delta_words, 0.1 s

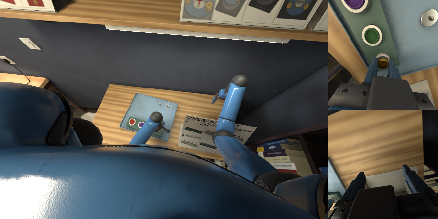R 403 680 397, 0 100 0, 97 0 -25, 94. L -47 825 250, 0 100 1, 75 0 66, 27. Base. Camera 892, 0 89 45, 100 0 0

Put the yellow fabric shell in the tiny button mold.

R right 0 L down 4 tipaway 0 close 6 B500500500
